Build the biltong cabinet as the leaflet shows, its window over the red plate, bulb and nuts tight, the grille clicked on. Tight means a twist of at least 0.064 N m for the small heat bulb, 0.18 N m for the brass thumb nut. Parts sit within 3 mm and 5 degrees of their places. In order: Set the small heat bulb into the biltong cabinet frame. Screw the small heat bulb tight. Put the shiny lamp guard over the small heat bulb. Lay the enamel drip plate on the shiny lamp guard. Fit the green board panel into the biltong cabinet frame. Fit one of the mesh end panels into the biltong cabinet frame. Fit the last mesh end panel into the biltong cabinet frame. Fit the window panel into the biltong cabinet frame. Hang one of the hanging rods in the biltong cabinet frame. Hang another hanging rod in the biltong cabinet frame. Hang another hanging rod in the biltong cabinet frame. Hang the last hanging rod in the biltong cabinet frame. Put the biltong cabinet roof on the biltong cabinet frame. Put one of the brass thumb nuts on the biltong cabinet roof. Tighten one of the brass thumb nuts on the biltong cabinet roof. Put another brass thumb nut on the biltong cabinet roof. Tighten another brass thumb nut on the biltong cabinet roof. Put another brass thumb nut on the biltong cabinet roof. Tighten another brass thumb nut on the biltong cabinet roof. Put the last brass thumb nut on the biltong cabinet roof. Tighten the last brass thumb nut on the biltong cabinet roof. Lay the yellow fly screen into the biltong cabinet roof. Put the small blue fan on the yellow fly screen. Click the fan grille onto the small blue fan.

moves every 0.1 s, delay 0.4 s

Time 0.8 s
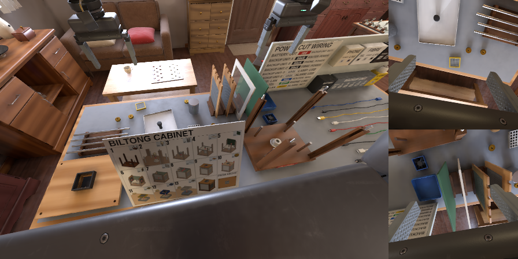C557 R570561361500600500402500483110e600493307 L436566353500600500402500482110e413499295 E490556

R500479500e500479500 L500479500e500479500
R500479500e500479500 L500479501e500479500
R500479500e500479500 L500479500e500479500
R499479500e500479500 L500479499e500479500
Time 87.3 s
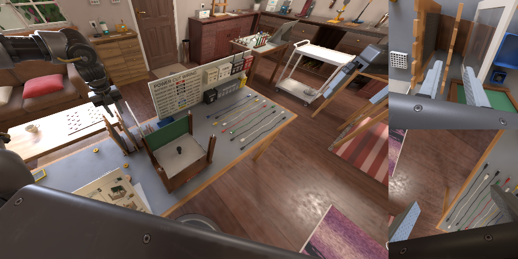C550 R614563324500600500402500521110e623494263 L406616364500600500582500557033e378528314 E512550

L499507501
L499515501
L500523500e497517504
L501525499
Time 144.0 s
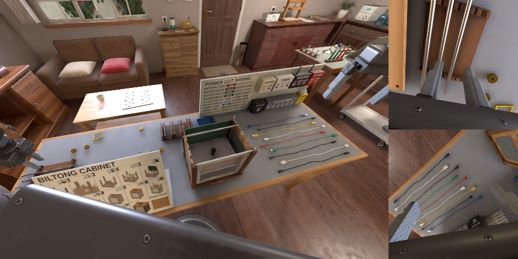C550 R614563324500600500402500521110e623495263 L312653317501600500475501597032e347560273 E512550

hold
L499509501500501500490
L499519501
L498528502e505509513
L498532502e506513514
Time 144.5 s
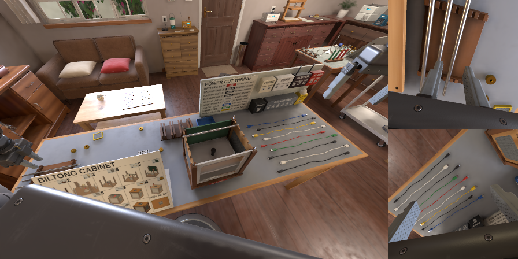C550 R614563324500600500402500521110e623495263 L311653317500600500475500597032e348560274 E512550

L497534501e507516516
L497533501e509517514
L499528500
L501520500
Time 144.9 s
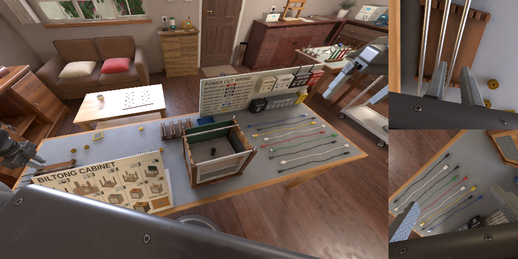C550 R614563324500600500402500521110e623494263 L311659318500600500476500597022e349561278 E512550

L502510500
hold
L500500500
L500500500500500500478
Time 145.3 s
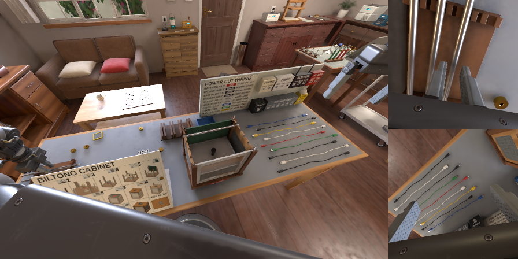C550 R614563324500600500402500521110e623494263 L310673318501600499476501597022e352568284 E512550

hold
hold
hold
hold
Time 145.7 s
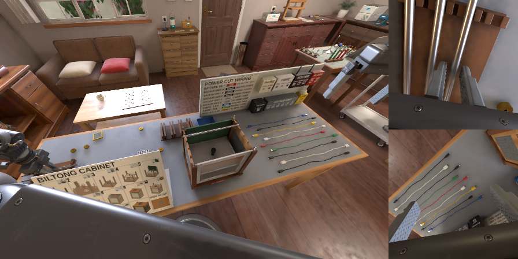C550 R614563324500600500402500521110e623494263 L310676318500600500476500597022e352570285 E512550

hold
hold
hold
L499490500
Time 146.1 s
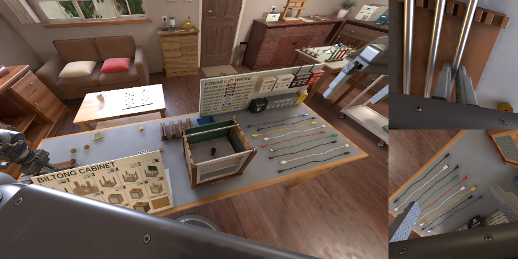C550 R614563324500600500402500521110e623494263 L310676318500600500476501597009e353570285 E512550

L500481501
L509480503
L522484506
L539484510500500500500
L553481515
L558478518
